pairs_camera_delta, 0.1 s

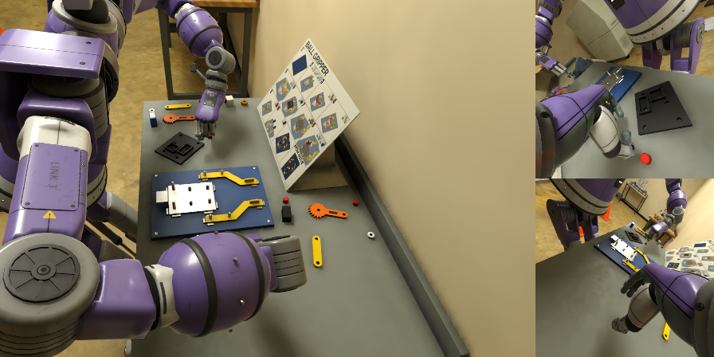R -49 195 705, -10 73 68, -31 -67 67, 50, tips 15 14 125, 23 79 126, 7 80 125, -10 40 66. L -191 -133 1087, -11 71 69, 19 -67 72, 17, tips 17 -25 106, 17 -69 108, 6 -44 74, -10 -41 66. Base. Camera 1575, 10 -71 -70

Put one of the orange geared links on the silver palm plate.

R: position x=+0 y=+0 z=+0 rotation rx=-0.1 ry=+0.0 rz=+0.0 grip=-1 thumb thumb_x=+0 thumb_y=+0 thumb_z=-1 index index_x=+0 index_y=+0 index_z=+0 ring ring_x=+0 ring_y=+0 ring_z=-1 | L: position x=-28 y=-36 z=+33 rotation rx=+1.3 ry=-5.3 rz=-5.1 grip=+1 thumb thumb_x=+0 thumb_y=+0 thumb_z=+0 index index_x=+0 index_y=+0 index_z=-1 middle middle_x=+0 middle_y=+0 middle_z=+0 ring ring_x=+0 ring_y=+0 ring_z=-1
